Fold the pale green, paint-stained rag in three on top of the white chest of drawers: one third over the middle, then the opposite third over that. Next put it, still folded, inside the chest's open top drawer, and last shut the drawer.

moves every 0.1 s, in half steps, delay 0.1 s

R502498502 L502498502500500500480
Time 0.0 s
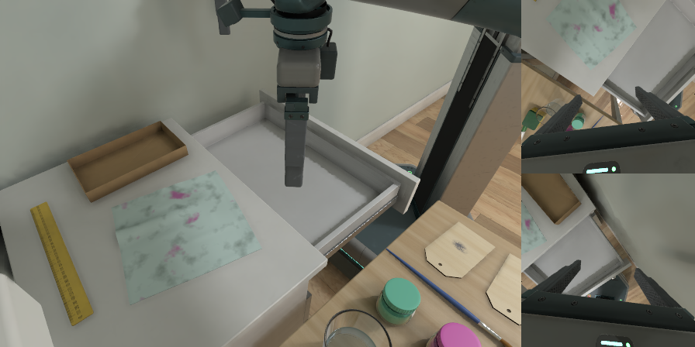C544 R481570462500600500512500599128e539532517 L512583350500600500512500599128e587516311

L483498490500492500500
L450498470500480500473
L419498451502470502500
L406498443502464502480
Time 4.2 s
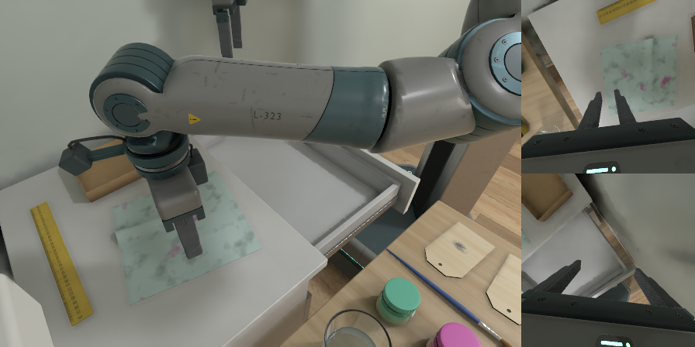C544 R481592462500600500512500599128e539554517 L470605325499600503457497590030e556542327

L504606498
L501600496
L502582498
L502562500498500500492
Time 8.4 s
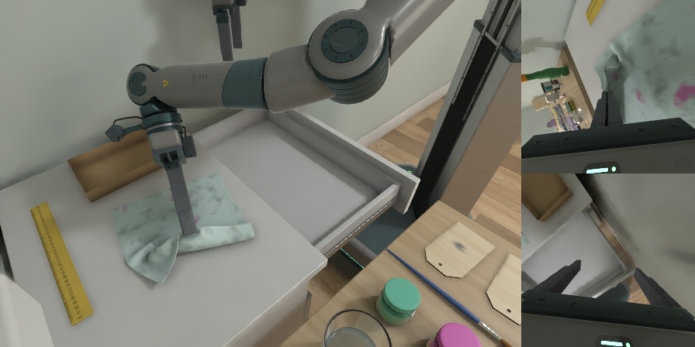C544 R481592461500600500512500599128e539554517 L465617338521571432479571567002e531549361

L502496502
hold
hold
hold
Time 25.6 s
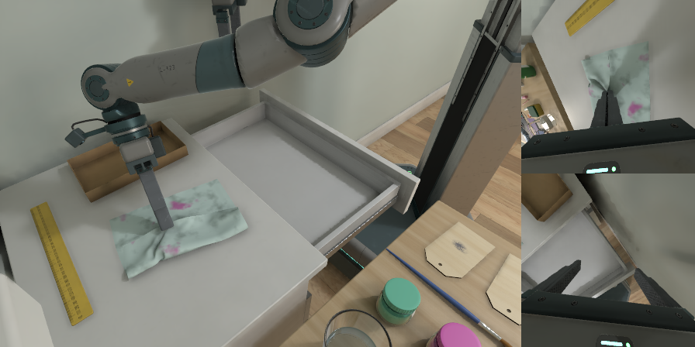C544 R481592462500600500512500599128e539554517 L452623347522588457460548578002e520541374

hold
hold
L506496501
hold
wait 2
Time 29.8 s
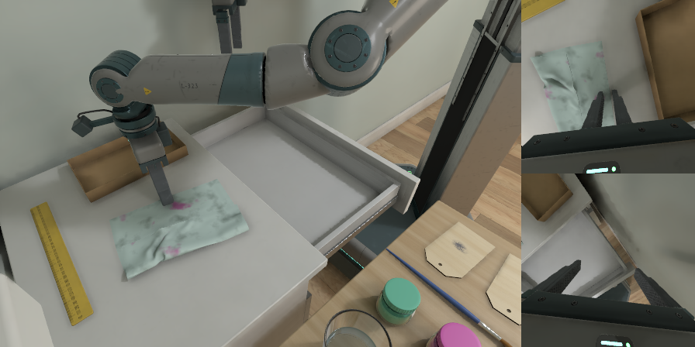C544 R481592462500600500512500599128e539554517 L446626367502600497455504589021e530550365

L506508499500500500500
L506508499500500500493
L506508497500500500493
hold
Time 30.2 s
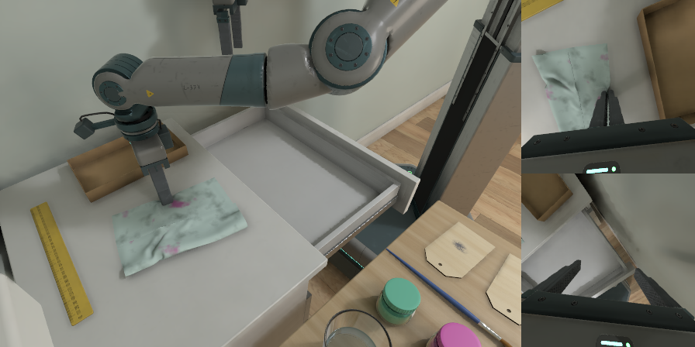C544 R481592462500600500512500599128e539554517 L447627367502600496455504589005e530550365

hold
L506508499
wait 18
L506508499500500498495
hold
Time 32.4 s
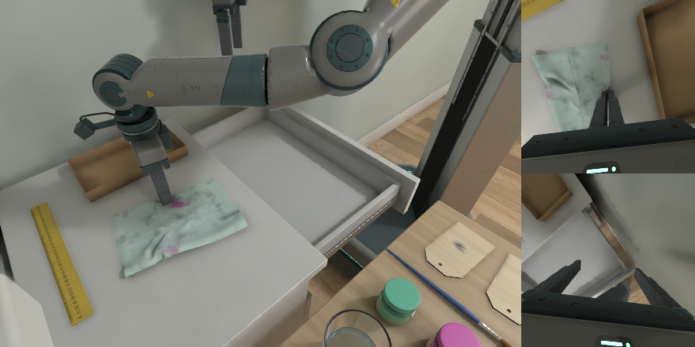C544 R481592462500600500512500599128e539554517 L447627367501600497455504589005e530550365

hold
hold
hold
hold
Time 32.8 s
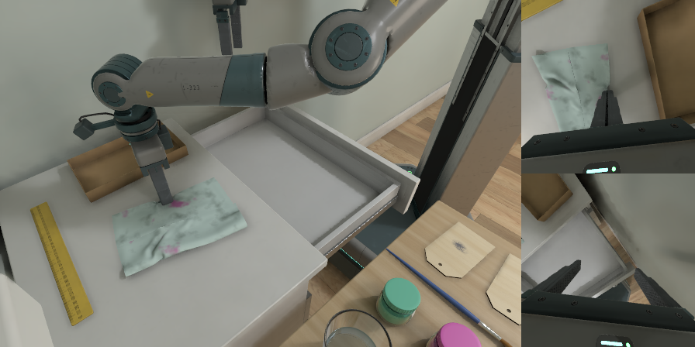C544 R481592462500600500512500599128e539554517 L447627367502600497455504589002e530550365

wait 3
L506508499502500502500
L508502497513500506500
L509494495524500513500
L511486493534500518500
L511478491539500519500
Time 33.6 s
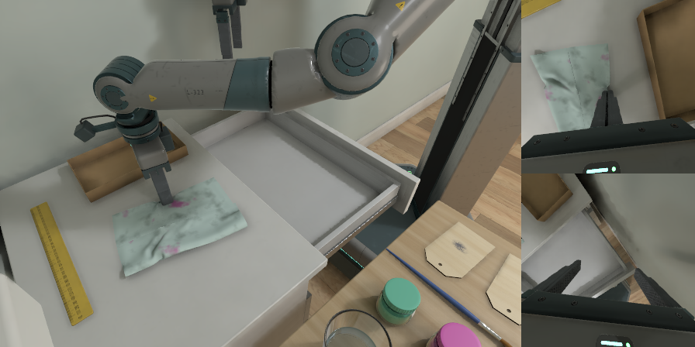C544 R481592462500600500512500599128e539554517 L447627367499600502455498589002e533551362

L510476487541498521500
L510476485541500521500
L512480482541500521500
L512482480541500521500
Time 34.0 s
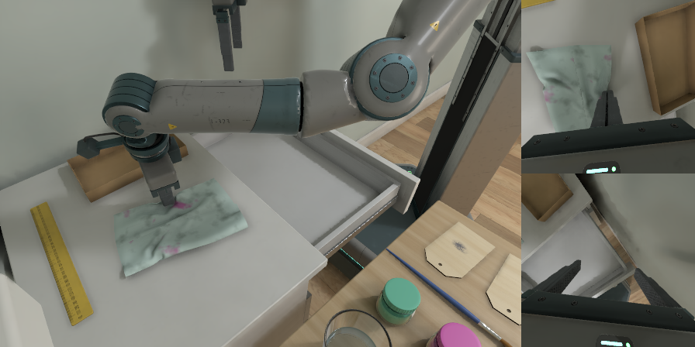C544 R481592461500600500512500599128e539554517 L448624364488596524456473586002e542555353

L513484478541500521500
L514484480539500519500
L510486485528500515500
hold
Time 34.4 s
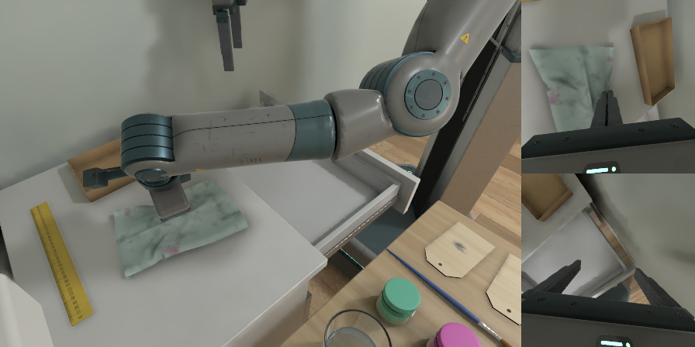C544 R481592462500600500512500599128e539554517 L450621361477586546461449577002e549557348

hold
hold
hold
hold
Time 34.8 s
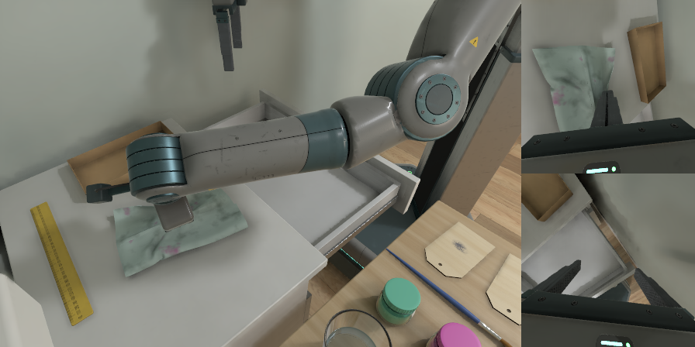C544 R481592462500600500512500599128e539554517 L451621360474582551463443573002e550557347

L499502508487500494500
L498506514474500487500
L494508519461500481500
L492508519459500479500
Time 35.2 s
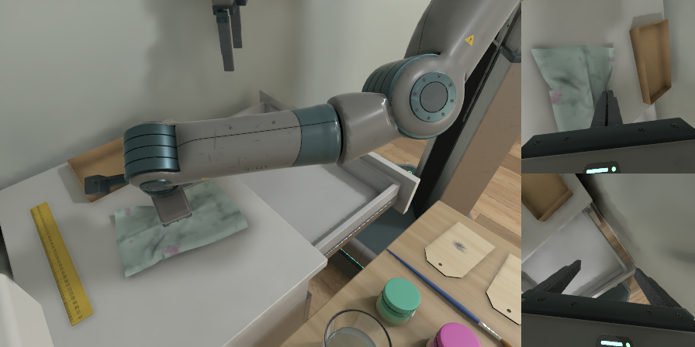C544 R481592461500600500512500599128e539554517 L450622361478587544460451577002e549557347

L492506519459500479500
L492506519459500479500
L494506519457500479500
L492508519457500479500
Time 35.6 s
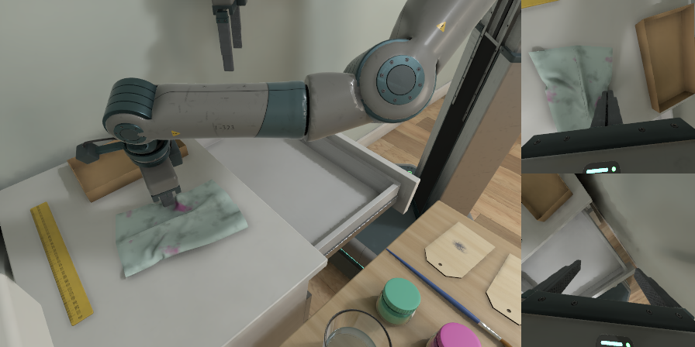C544 R481592462500600500512500599128e539554517 L449623364490597523456475586002e542554352

L491510523457500481500
L491510525461500481500
L494506519470500488500
L497500510483500494528
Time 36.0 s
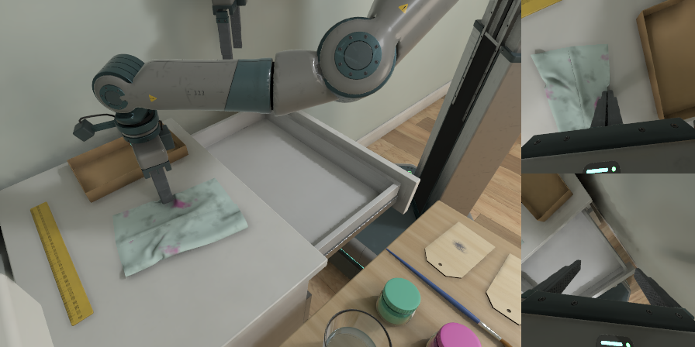C544 R481592462500600500512500599128e539554517 L447626367501600500455501589002e533551362

L500498502494500499500
hold
hold
L502492504
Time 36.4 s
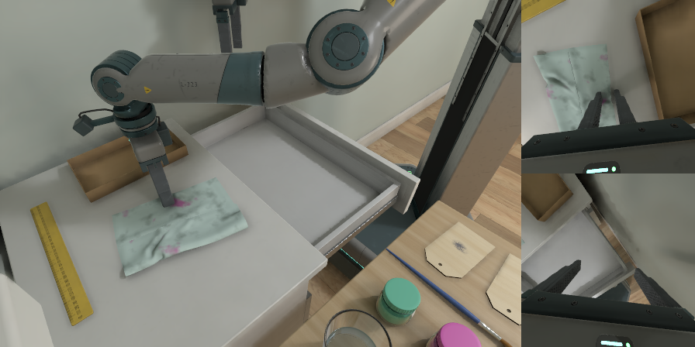C544 R481592461500600500512500599128e539554517 L446626368503600495455506589030e530550365

L505468509
L512440513502500502500
L518418514e510494469
L524414513
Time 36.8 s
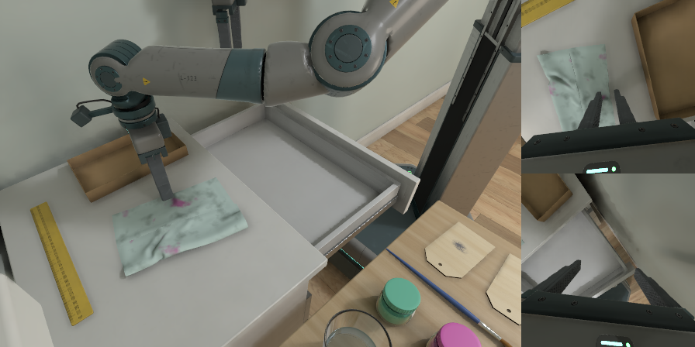C544 R481592462500600500512500599128e539554517 L447620369502600495455505589030e530550364

L519438510502500500500
L513466506
hold
hold
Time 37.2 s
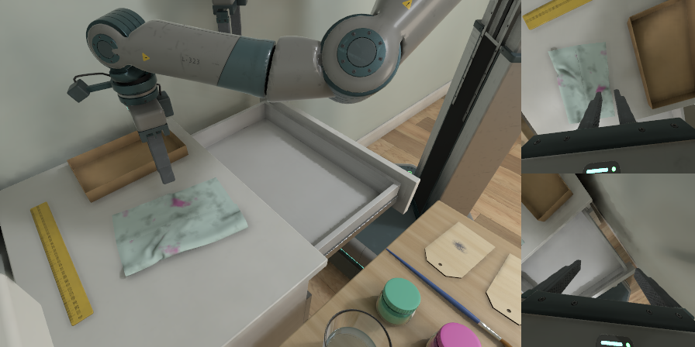C544 R481592462500600500512500599128e539554517 L449611370502600496455504589030e533549359

hold
L502496502
L504514501
L508546501
L510570501
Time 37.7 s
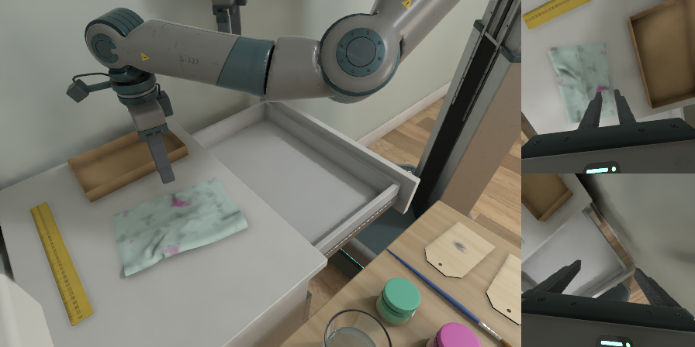C544 R481592462500600500512500599128e539554517 L449611370502600497455504589030e532549359

L510574501
L506562501
L504550501500502502500
L504534501500502502491
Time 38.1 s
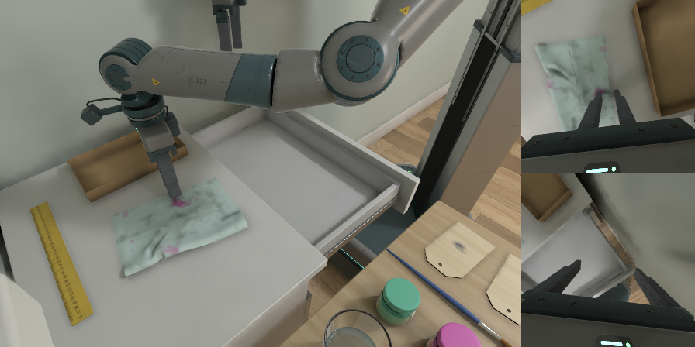C544 R481592462500600500512500599128e539554517 L451623370502600497455504589030e534552361

L504518500
L506508497500500500491
L506508497
L504508498500500500493
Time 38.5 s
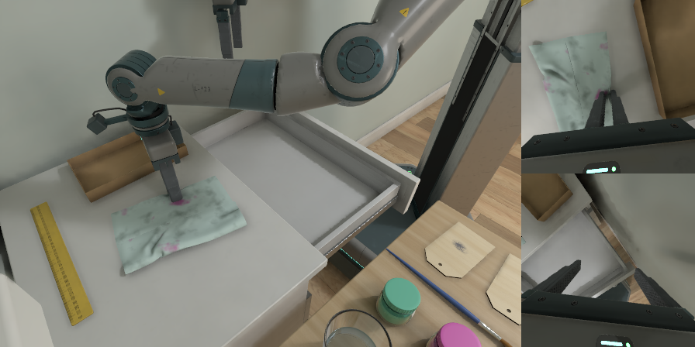C544 R481592462500600500512500599128e539554517 L451627370501600497455504589014e534553362

L506508497500500500493
hold
hold
hold
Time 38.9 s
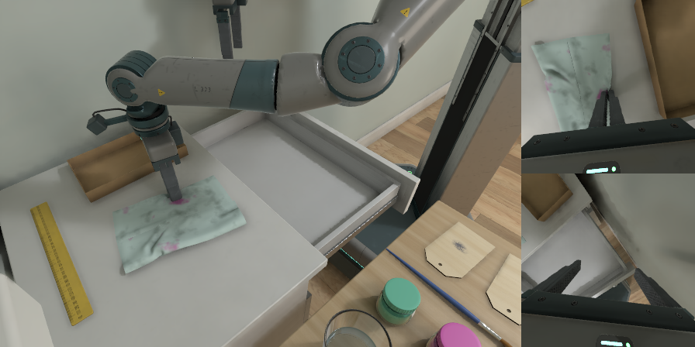C544 R481592462500600500512500599128e539554517 L451627370501600497455503589006e534553362

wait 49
L506504497506500503500
L507496495519500510500
L509488493530500514500
L511482489536500518500
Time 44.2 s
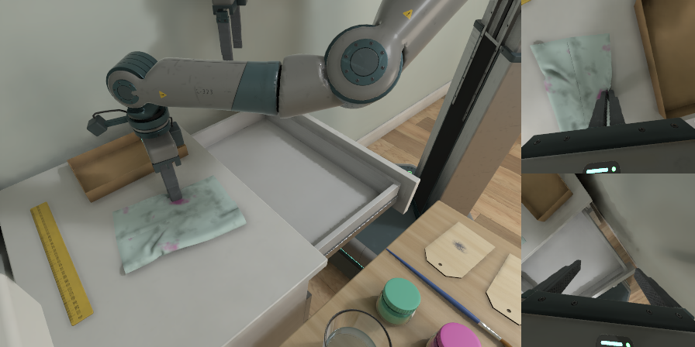C544 R481592462500600500512500599128e539554516 L451627370500600501455499589006e536554360

L509478489539500519500
L510476487541500521500
L510478485541500521500
L512482480541500521500
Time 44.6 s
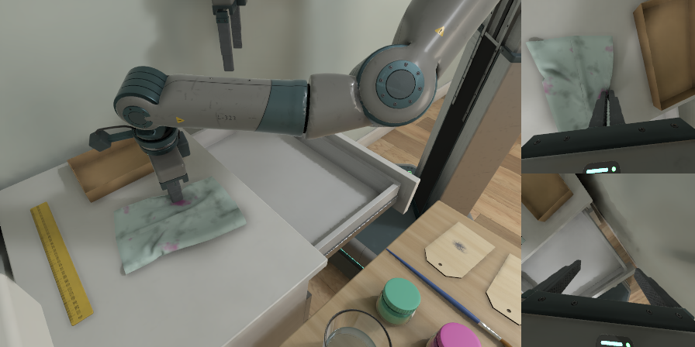C544 R481592461500600500512500599128e539554517 L452624368489597522457476587006e545557352

L511482478541500521500
L513484478541500521500
L512486480532498516500
L509490489520498512500
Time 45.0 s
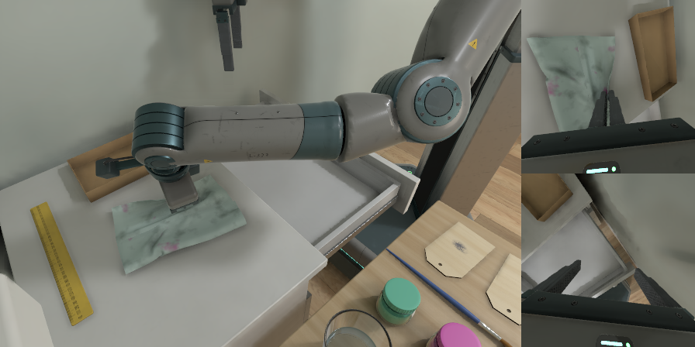C544 R481592462500600500512500599128e539554517 L454622364478587544461451578006e553559346

L504492498509500505500
hold
hold
L502498502
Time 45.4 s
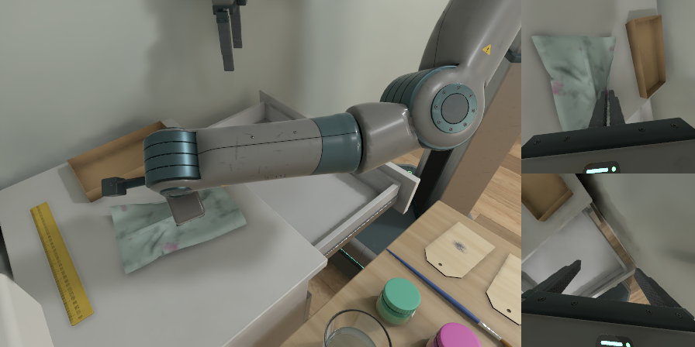C544 R481592462500600500512500599128e539554517 L454620362474582551463443573006e555560345

hold
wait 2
L507478491506500503500
L514462480515500508500
L522454465524500511500
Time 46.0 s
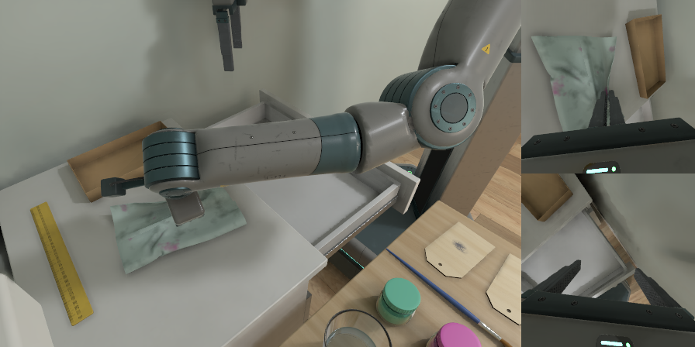C544 R481592462500600500512500599128e539554517 L455620362474582552463442573006e556560345

L525462459526500515500
L520474467520500512500
hold
hold
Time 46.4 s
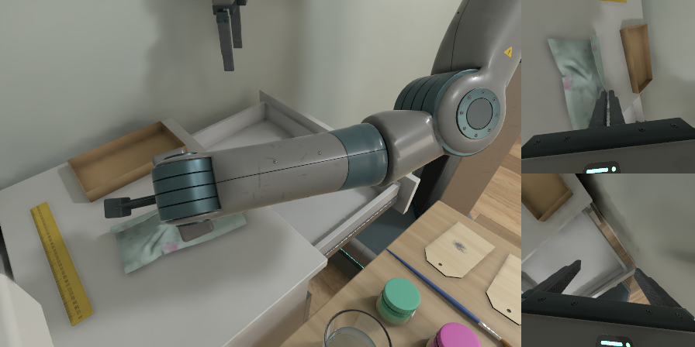C544 R481592461500600500512500599128e539554517 L458614356469572562468431564006e560559341

hold
hold
hold
hold
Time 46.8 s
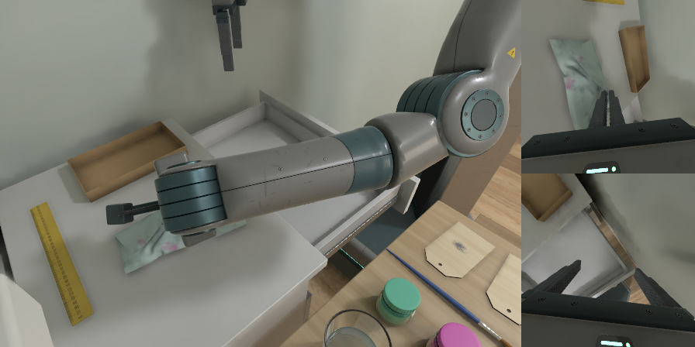C544 R481592462500600500512500599128e539554517 L458614356468571563468429563006e560560340

hold
hold
hold
hold
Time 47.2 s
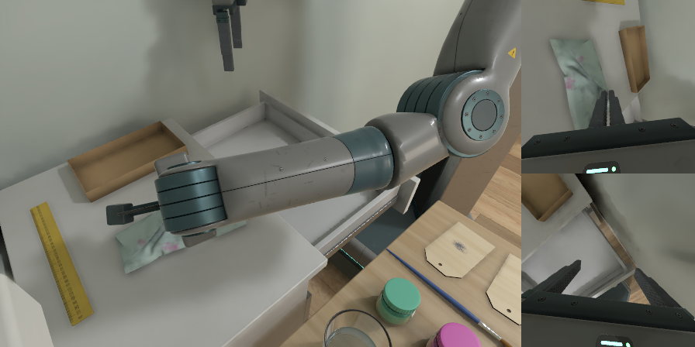C544 R481592462500600500512500599128e539554517 L458614355468571563468429563006e560559340

hold
hold
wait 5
L513504478
L527512454
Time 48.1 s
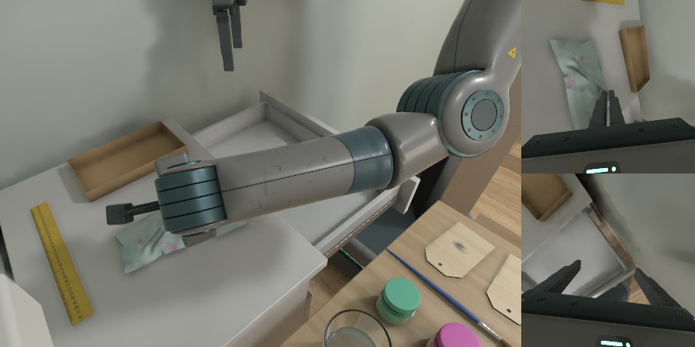C544 R481592462500600500512500599128e539554517 L458614355468571563468429563006e560559340

L535522437498500498500
L536528435494500497500
L533536442489500493500
L530538450485500492500
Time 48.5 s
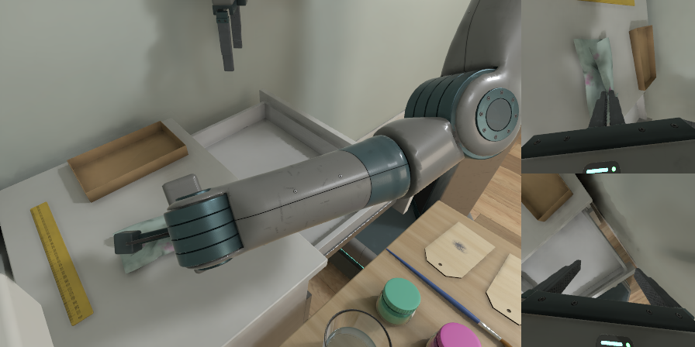C544 R481592461500600500512500599128e539554517 L463618345469572562468431565006e562558337

L520528467
L512512482
hold
hold
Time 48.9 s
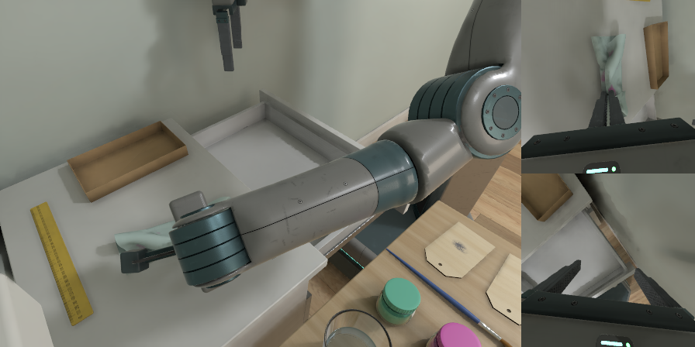C544 R481592462500600500512500599128e539554517 L466622340471576558466436568006e562556336

hold
hold
L502498504500500500514
hold
hold
